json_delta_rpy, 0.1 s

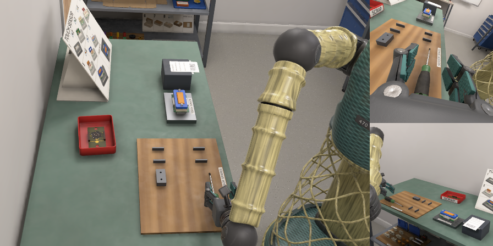R 714 -98 91, -51 -79 -35, -84 54 0, 61. Base. Camera 1420 479 1066, -53 -57 -63, -78 62 10

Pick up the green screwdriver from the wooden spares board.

{"arm": {"position": {"x": 0.2, "y": -0.2, "z": -12.8}}}
